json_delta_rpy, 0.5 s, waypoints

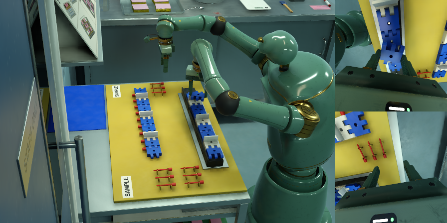R 650 -270 111, 0 1 -100, 11 -99 -1, 67. L 514 -11 117, -1 1 -100, 96 -27 -1, 54. Base. Camera 754 1571 1083, -6 -83 -56, -100 5 4

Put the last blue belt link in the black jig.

{"right": {"position": {"x": -0.2, "y": 0.3, "z": 0.2}, "rotation": {"roll": -0.1, "pitch": -0.1, "yaw": 0.3}}, "left": {"position": {"x": 17.5, "y": -117.7, "z": -13.8}, "rotation": {"roll": -0.2, "pitch": -0.2, "yaw": 19.8}, "grip": 0.39}, "base": {"forward": -0.2, "left": -0.4, "turn_left": 0.0}}
